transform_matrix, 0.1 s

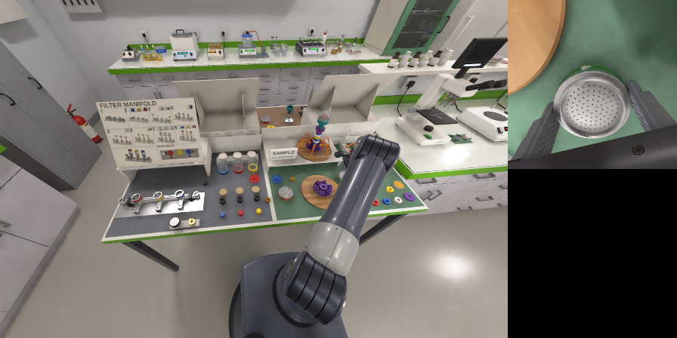R 538 -408 27, 0 0 -100, 98 -19 0, 71. Base. Head -6 49. Camera 20 143 751, 65 -7 -76, -11 -99 0
matrix: 0.192 0.981 -0.003 0.538 0.981 -0.192 0.004 -0.408 0.003 -0.004 -1.000 0.027; gripper: 0.071
base: 0.000 0.000 0.000
head: -0.106 0.855

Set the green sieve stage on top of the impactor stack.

matrix: 0.192 0.981 -0.003 0.540 0.981 -0.192 0.004 -0.406 0.003 -0.004 -1.000 0.055; gripper: 0.064
